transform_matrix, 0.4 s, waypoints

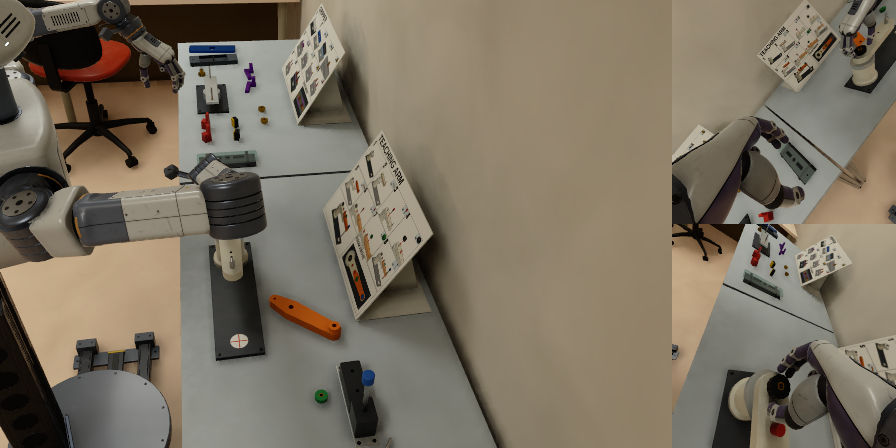R 456 -13 157, -1 -2 -100, 64 77 -2, 44, tips 15 17 125, 24 76 126, 6 77 126, -10 40 66, -21 38 58. L 421 409 306, 0 0 -100, -82 58 0, 65, tips 15 -7 125, 24 -87 126, 7 -87 126, -10 -41 66, -22 -39 60. Base. Camera 146 -1116 1119, 37 66 -65, 90 -44 6
right matrix: -0.767 0.641 -0.011 0.456 0.641 0.767 -0.017 -0.013 -0.002 -0.021 -1.000 0.157; gripper: 0.044; thumb: 0.015 0.017 0.125; index: 0.024 0.076 0.126; middle: 0.006 0.077 0.126; ring: -0.010 0.040 0.066; little: -0.021 0.038 0.058
left matrix: -0.575 -0.818 0.000 0.421 -0.818 0.575 -0.001 0.409 0.001 -0.001 -1.000 0.306; gripper: 0.065; thumb: 0.015 -0.007 0.125; index: 0.024 -0.087 0.126; middle: 0.007 -0.087 0.126; ring: -0.010 -0.041 0.066; little: -0.022 -0.039 0.060
base: 0.000 0.000 0.000

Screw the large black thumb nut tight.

right matrix: -0.982 0.191 -0.001 0.459 0.191 0.982 -0.005 -0.011 0.000 -0.005 -1.000 0.159; ring: -0.010 0.041 0.066; little: -0.021 0.039 0.060
left matrix: -0.575 -0.818 -0.001 0.421 -0.818 0.575 -0.002 0.410 0.002 0.000 -1.000 0.305; middle: 0.007 -0.087 0.125; ring: -0.010 -0.041 0.065; little: -0.021 -0.039 0.059
